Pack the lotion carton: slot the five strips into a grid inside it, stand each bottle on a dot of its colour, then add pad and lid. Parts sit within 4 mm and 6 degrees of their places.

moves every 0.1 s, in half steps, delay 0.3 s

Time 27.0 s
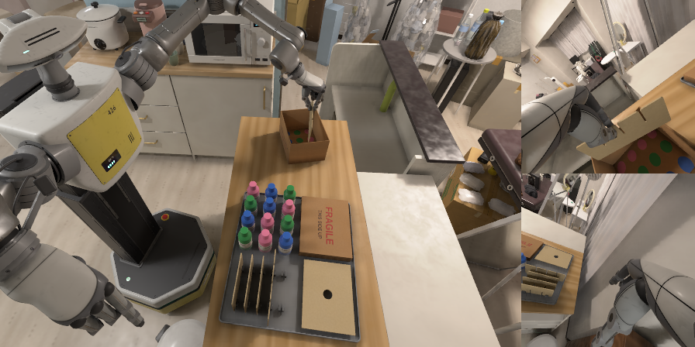C552 R439614279500600500588500452072t509490633i517608636m506547581r489543572e341594259 L548668471510599499401510509000t517458635i518443636m507453573r489456565e455588524

L498498501
hold
hold
hold
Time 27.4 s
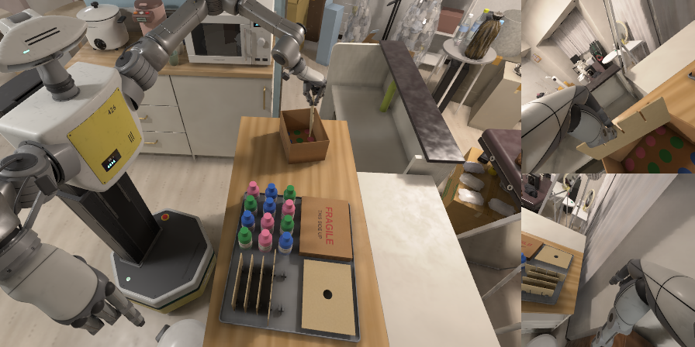C552 R439614279500600500588500452072t509490633i517608636m506547581r489543572e341594259 L549668476510599499401510510000t517458635i518443636m507453573r489456565e452590527

hold
L498498499
L497498497
hold
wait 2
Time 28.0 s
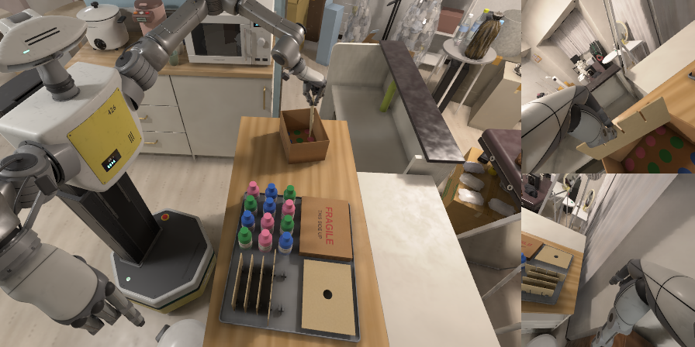C552 R439614279500600500588500452072t509490633i517608636m506547581r489543572e341594259 L549668476510599499401510509000t517458635i518443636m507453573r489456565e452590527

L496504499498496499500
L495510497495494497500
L495522495495496495500
L495534497495494497500
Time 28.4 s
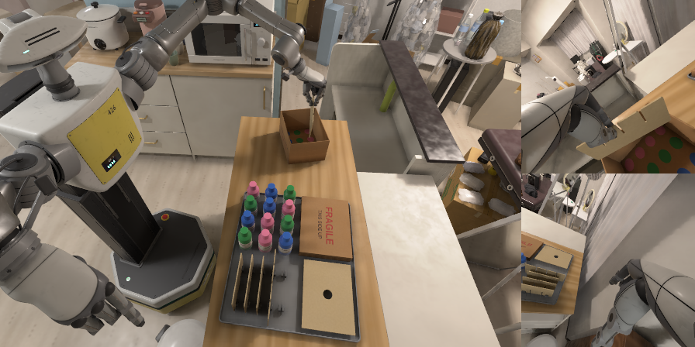C552 R439614279500600500588500452072t509490633i517608636m506547581r489543572e341594259 L549668476510599499401510509000t517458635i518443636m507453573r489456565e452590527

L496544499498486499500
L494550500500478500500
L494552500500474500500
L493548498502474499500e536506467
